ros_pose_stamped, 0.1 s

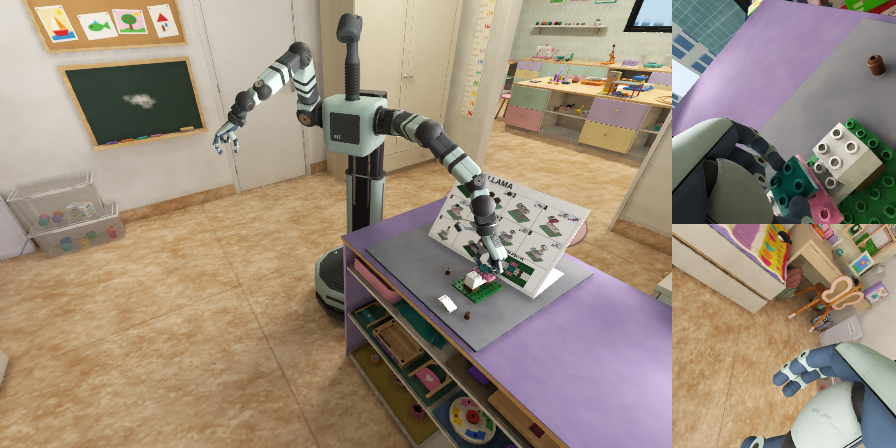R 523 -302 332, 0 0 -100, 50 -87 0, 47, tips 13 9 104, 20 69 105, 5 69 105, -8 34 55. L 475 672 77, 3 -12 -99, -52 -85 9, 17, tips 14 -19 91, 14 -58 91, 6 -38 53, -8 -36 46. Base. Camera 1346 641 752, -73 -42 -55, -48 88 -3
right_pose: {position: {x: 0.5230, y: -0.3017, z: 0.3324}, orientation: {x: 0.967, y: 0.256, z: -0.002, w: 0.001}}
right_gripper: {position: 0.0469}
right_thumb: {thumb_x: 0.0125, thumb_y: 0.0094, thumb_z: 0.1043}
right_index: {index_x: 0.0198, index_y: 0.0689, index_z: 0.1054}
right_middle: {middle_x: 0.0052, middle_y: 0.0689, middle_z: 0.1049}
right_ring: {ring_x: -0.0085, ring_y: 0.0340, ring_z: 0.0553}
left_pose: {position: {x: 0.4750, y: 0.6724, z: 0.0774}, orientation: {x: 0.962, y: -0.267, z: 0.030, w: 0.055}}
left_gripper: {position: 0.0167}
left_thumb: {thumb_x: 0.0140, thumb_y: -0.0186, thumb_z: 0.0913}
left_index: {index_x: 0.0142, index_y: -0.0580, index_z: 0.0912}
left_middle: {middle_x: 0.0055, middle_y: -0.0377, middle_z: 0.0531}
left_ring: {ring_x: -0.0082, ring_y: -0.0360, ring_z: 0.0465}
base: {forward: 0.0000, left: 0.0000, turn_left: 0.000}

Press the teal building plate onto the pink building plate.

right_pose: {position: {x: 0.5230, y: -0.3019, z: 0.3324}, orientation: {x: 0.967, y: 0.256, z: -0.002, w: 0.001}}
right_gripper: {position: 0.0474}
right_thumb: {thumb_x: 0.0126, thumb_y: 0.0095, thumb_z: 0.1043}
right_index: {index_x: 0.0197, index_y: 0.0690, index_z: 0.1054}
right_middle: {middle_x: 0.0051, middle_y: 0.0694, middle_z: 0.1048}
left_pose: {position: {x: 0.4743, y: 0.6715, z: 0.0771}, orientation: {x: 0.962, y: -0.267, z: 0.030, w: 0.055}}
left_gripper: {position: 0.0017}
left_thumb: {thumb_x: 0.0147, thumb_y: -0.0242, thumb_z: 0.0892}
left_index: {index_x: 0.0152, index_y: -0.0516, index_z: 0.0889}
left_middle: {middle_x: 0.0055, middle_y: -0.0377, middle_z: 0.0530}
left_ring: {ring_x: -0.0082, ring_y: -0.0361, ring_z: 0.0464}
